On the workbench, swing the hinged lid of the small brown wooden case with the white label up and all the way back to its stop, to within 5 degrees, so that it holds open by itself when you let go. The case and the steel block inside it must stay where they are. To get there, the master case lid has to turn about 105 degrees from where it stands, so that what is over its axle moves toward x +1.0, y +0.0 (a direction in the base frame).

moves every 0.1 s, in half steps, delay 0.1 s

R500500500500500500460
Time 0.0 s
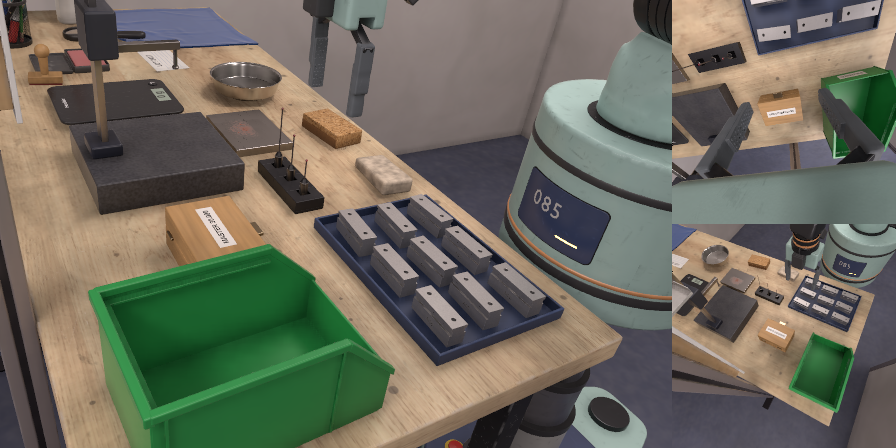C533 R509568419500600500550500413080e577444439

R500508502498500502460
R495520508498500506460
R491538513493500512500
R485556517491500517500
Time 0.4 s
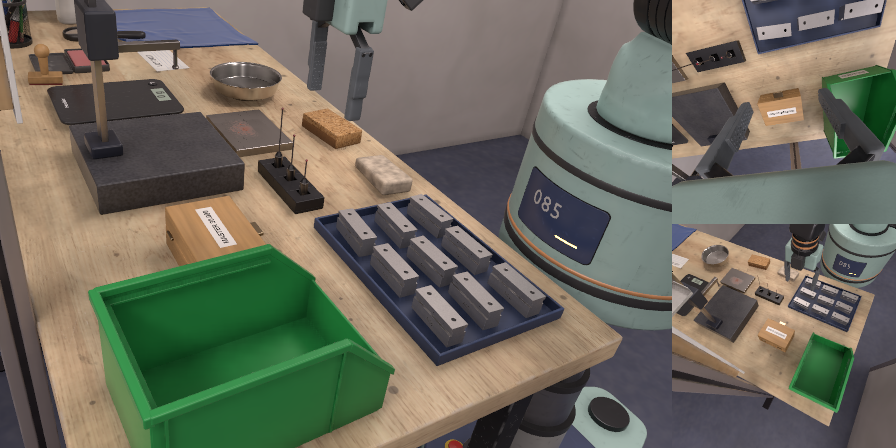C533 R508571420497600498550500413066e576445440

R475578516487500521472
R467596514484500527500
R459608507482500531500
R454610501482500533500
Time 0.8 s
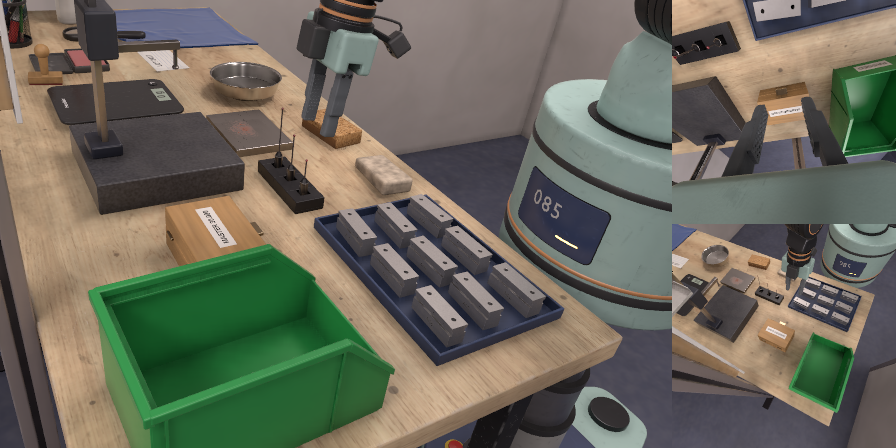C533 R503587422483598490550500413038e566450443

R454602493484500531500
R455592487484500527500
R461576485486500523500
R467558486489500521500
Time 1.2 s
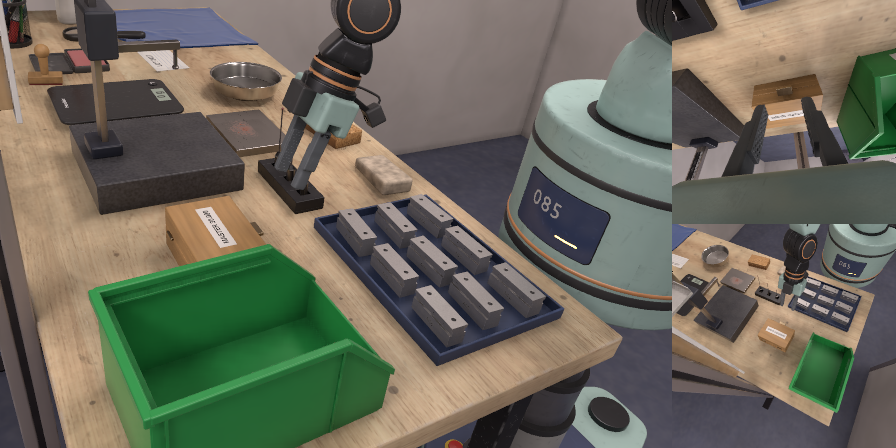C533 R495604421467592481550500413038e551463452

R477540488491500515500
R485526491493500510500
R490516493496500506500
hold
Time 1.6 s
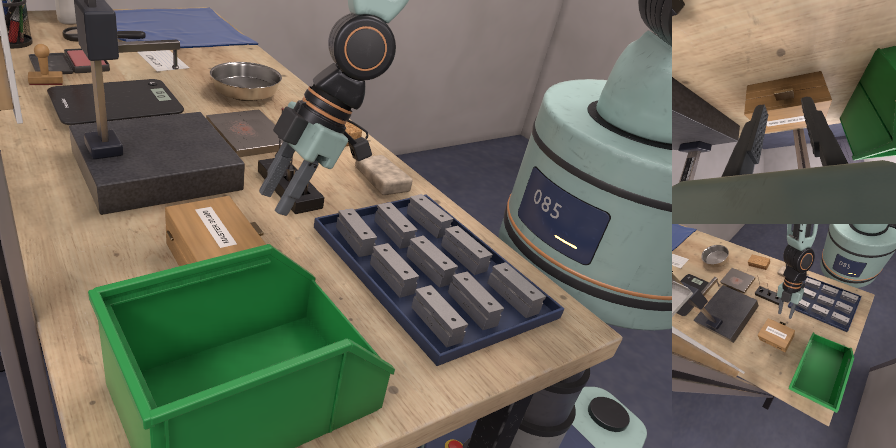C533 R492610419460589477550500413038e546469455

R498504498
hold
hold
hold
hold
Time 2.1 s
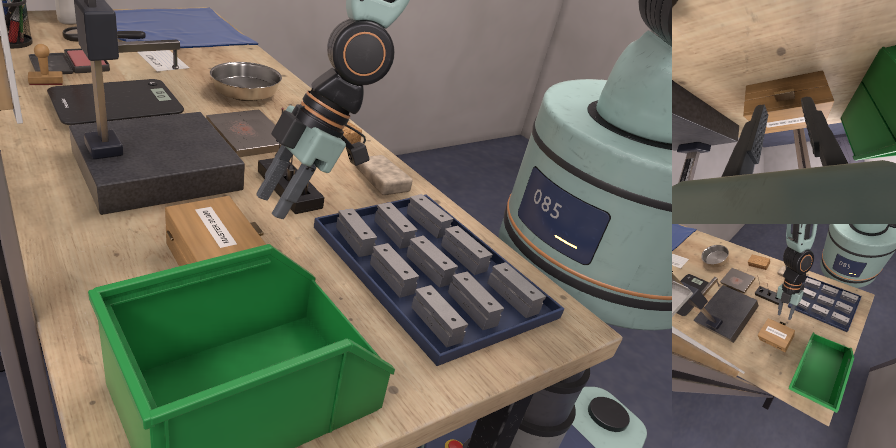C533 R491610419460588476550500413038e545470456

hold
R500502500
R496510498
R490520493500500502500
R485532491
R483538489
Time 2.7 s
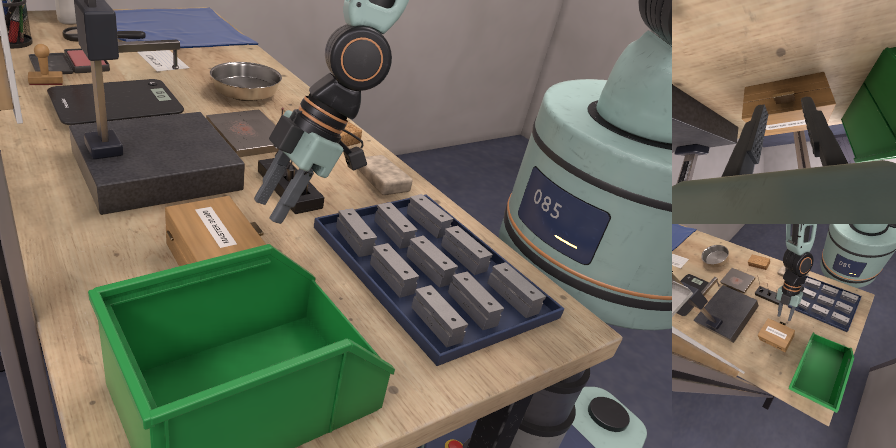C533 R490613418459588476550500413038e543473455

R485536491
R488528493
R490518495
R494510498500502500488
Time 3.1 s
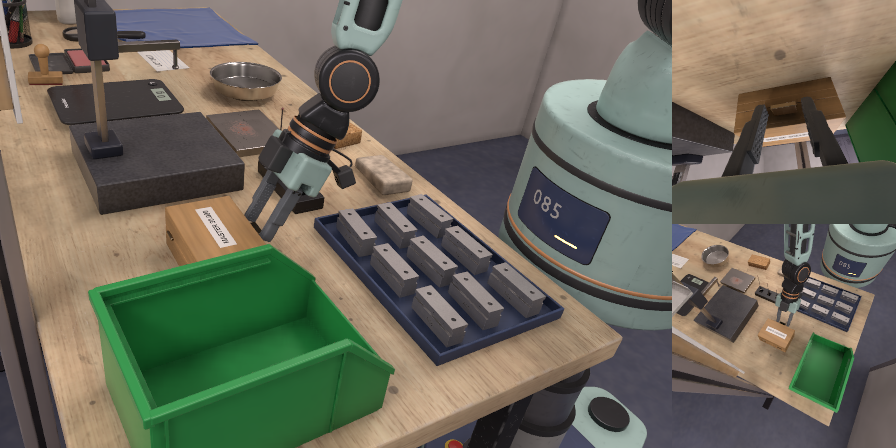C533 R487619416459588476550500413038e539478453

R496504498
R498502498
hold
hold
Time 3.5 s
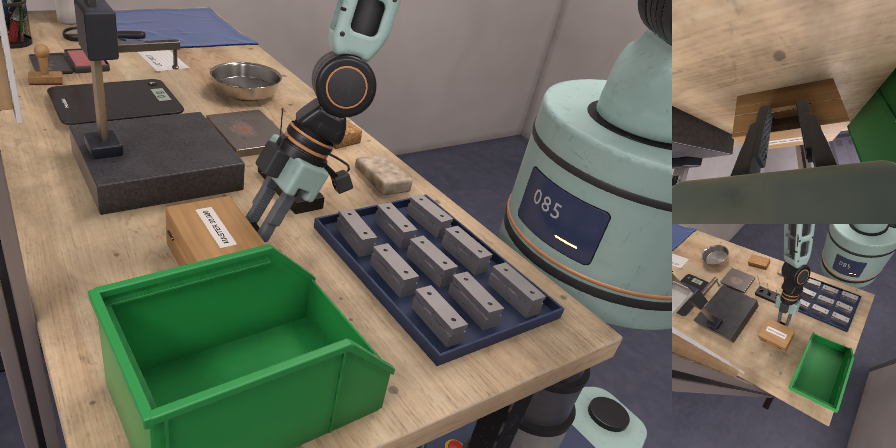C533 R487620416459588477549500413028e539479453

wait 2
R500494500502500498500
R498486500502500496500
R496470498504500494500
R492456495505500490500
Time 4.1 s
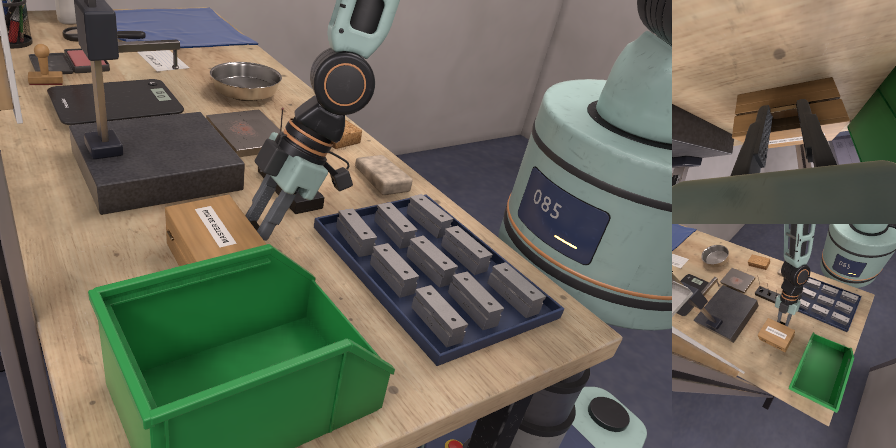C533 R487618416461589478549500413028e540477451

R485446491507500486500
R477440488509500485500
R469438482509500485500
R461440479511500483500
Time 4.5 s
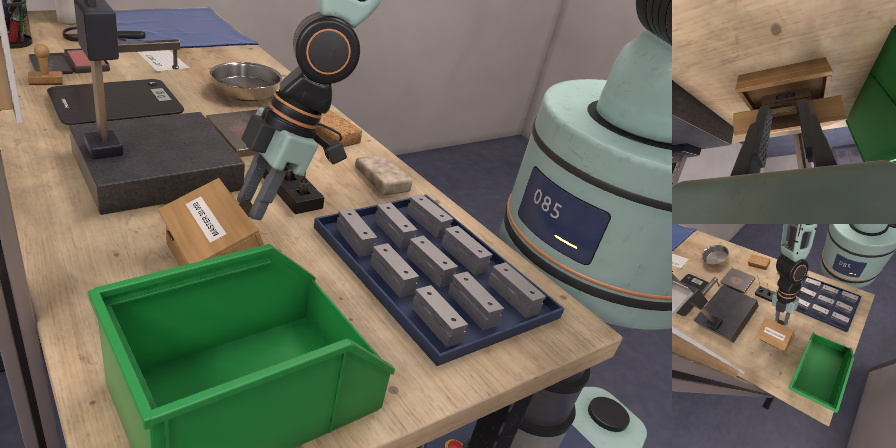C533 R484608414469593482550500413028e546470443

R454446475511500483500
R448452470511500483500
R444462468509500483500
R444472468509500483500
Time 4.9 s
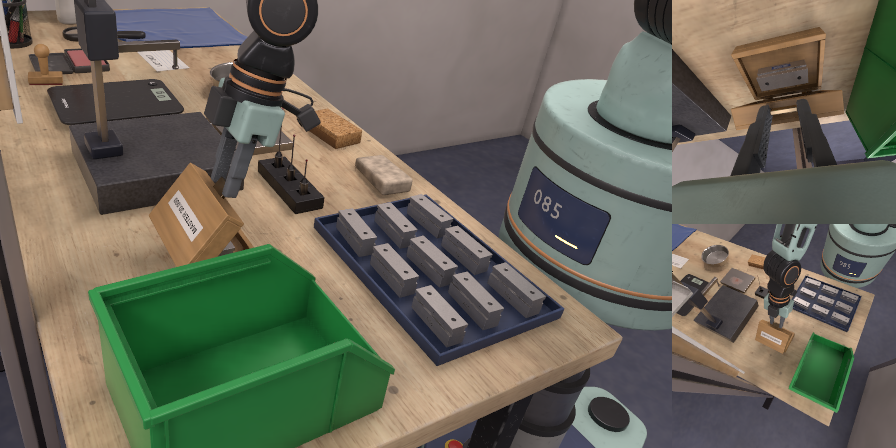C533 R475599409479597488550500413028e548470433

R444482468509500483500
R444490468511500485500
R448496470509500487500
R454502475509500489500
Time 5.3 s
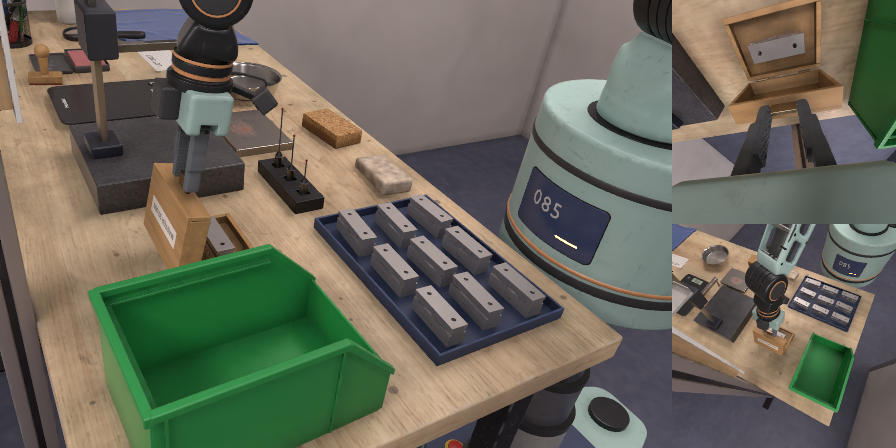C533 R465597404489599494550500413028e543478426

R463506479507500490500
R471506484505500492500
R479506489502500494500
R484504493502500496500
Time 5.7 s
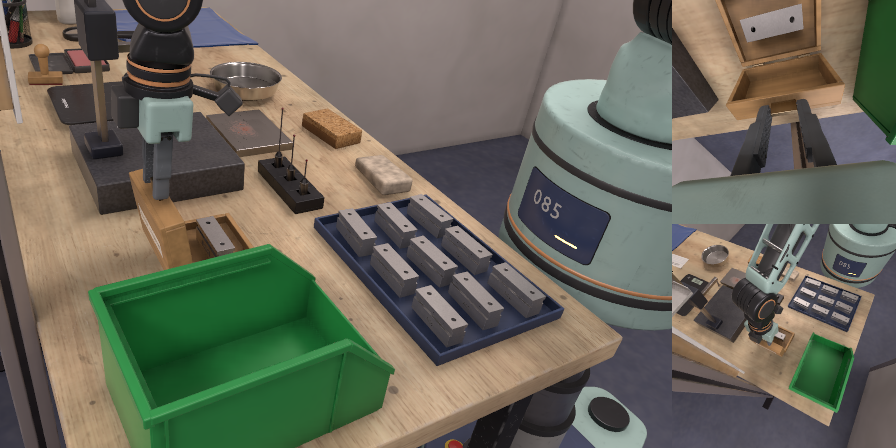C533 R459598400495600497550500413028e539487424

R492502495
hold
hold
hold
hold
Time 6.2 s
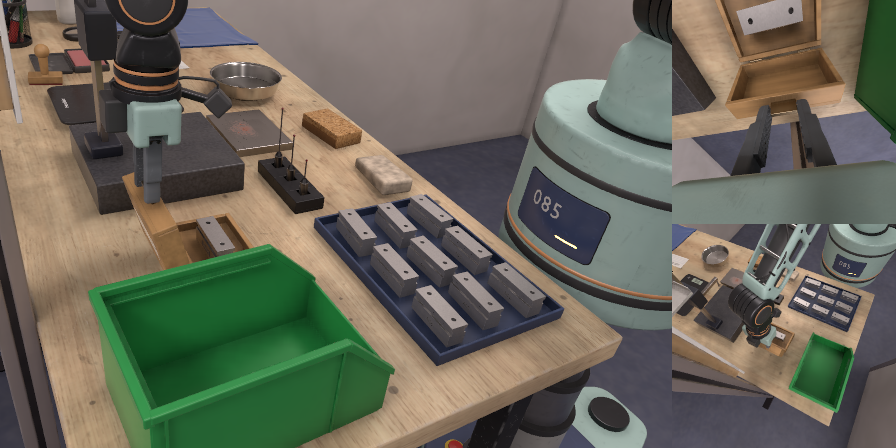C533 R458598400496600498550500413028e538489423

hold
hold
hold
R502498500500500500508
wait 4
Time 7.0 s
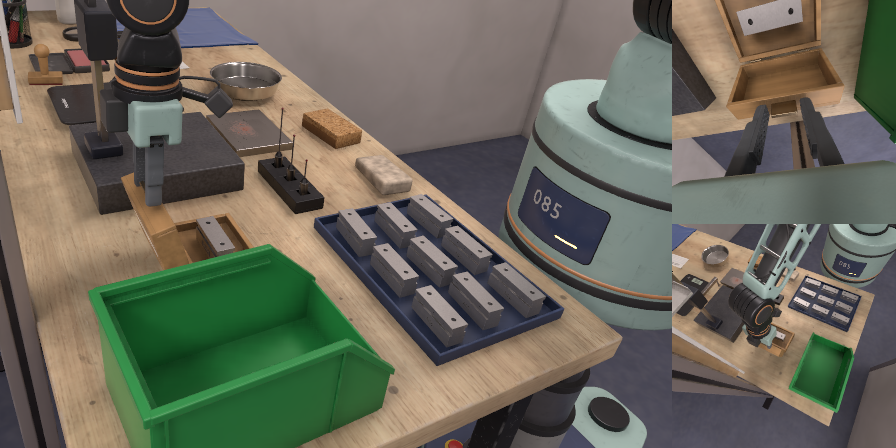C533 R459598400496600498550500413036e539488423

hold
R500492502
R502482502
R506464504
R512448507
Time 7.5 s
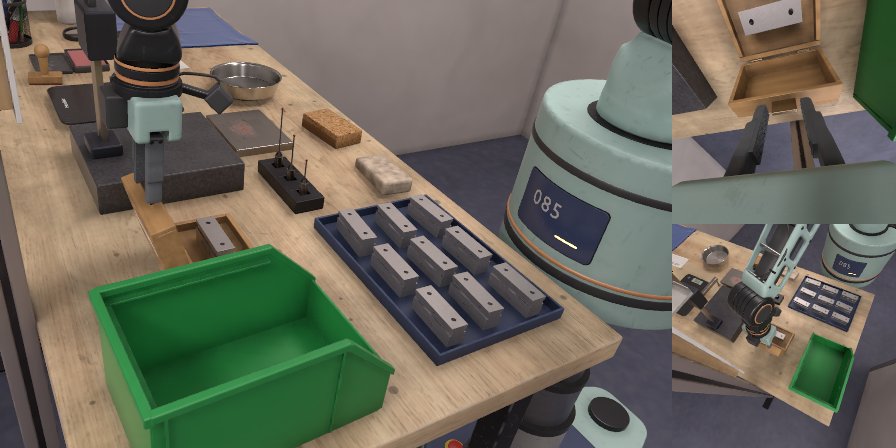C533 R459596400496600498550500413036e539487423

R519432511500500500540
R531426518500500500540
R542428525500500500540
R550438527500500500538
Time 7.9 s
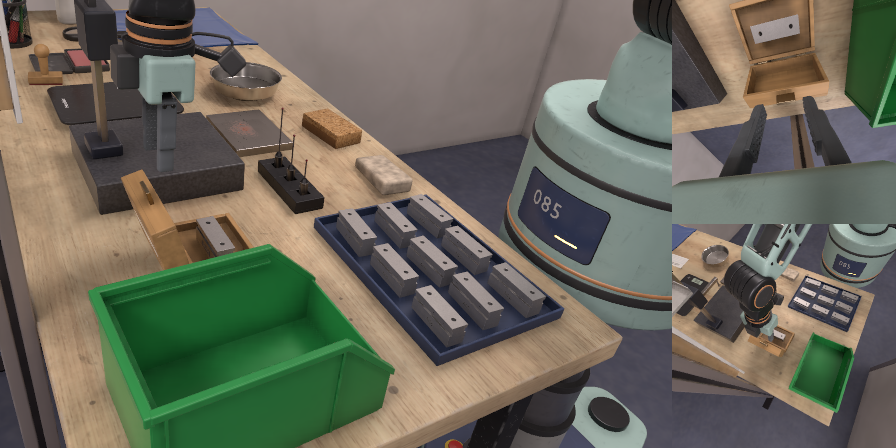C533 R463584403496600498550500413065e545476426

R548454527
R539470523
R525484516
R514492507
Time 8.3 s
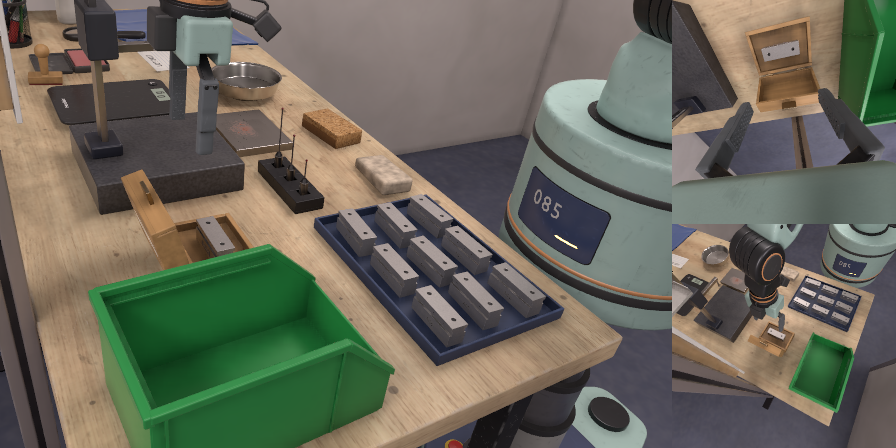C533 R471577407495600498550500413080e551467428

hold
hold
hold
hold
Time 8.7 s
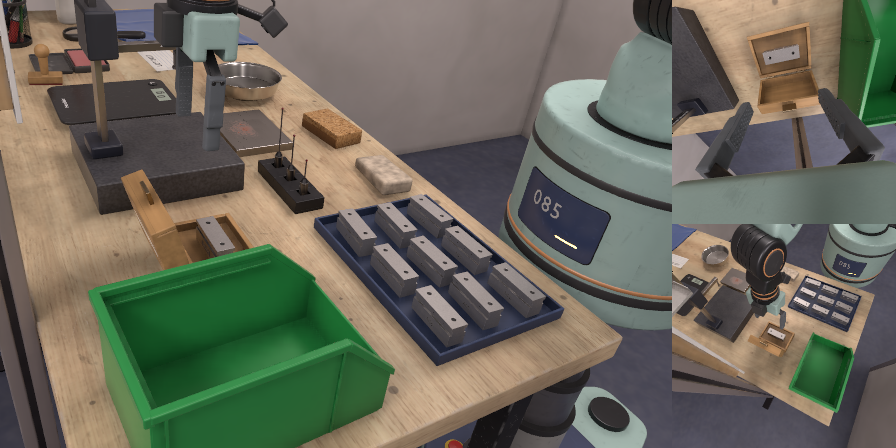C533 R471577407496600498550500413080e552467428

hold
hold
hold
hold
